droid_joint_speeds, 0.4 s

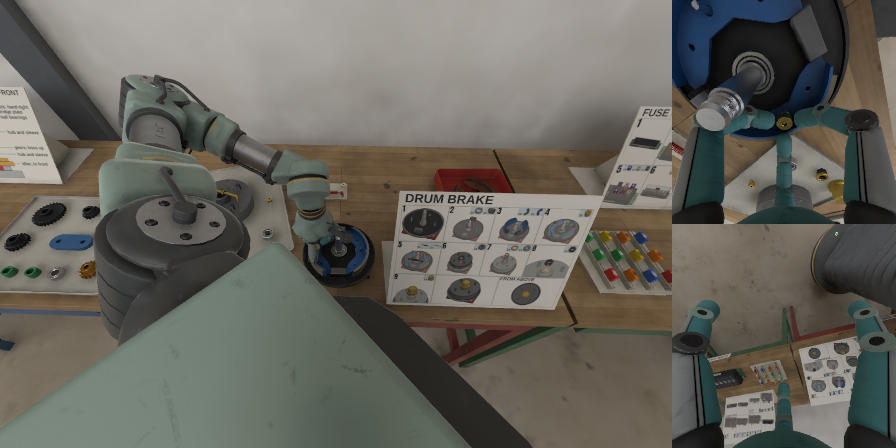R joints -10 122 25 109 -92 110 84, 362 -406 460, 0 0 -100, 0 100 0, 142, tips 0 -82 147, 71 41 147, -71 41 147. L joints 60 79 -95 134 -143 82 -99, 277 358 81, 0 -1 -100, -71 -70 0, 24, tips 0 21 133, 16 -11 133, -17 -9 133. Torso joints 495. Base. Head 48 54. Camera 73 54 681, 39 44 -81, 74 -67 0

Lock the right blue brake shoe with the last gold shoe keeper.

[0.00, 0.00, 0.00, 0.00, 0.00, 0.00, 0.00, 0.00, 0.000, 0.000, 0.000, 0.000, 0.000, 0.000, 0.000, 0.000, 0.000, 0.03, 0.02, 0.01, 0.02, 0.03, 0.03, -0.03, 0.81, 0.000, -0.002, -0.002, 0.000, 0.003, -0.002, 0.000, 0.000, 0.000, 0.000, 0.000, 0.000, 0.000, 0.00, 0.00]
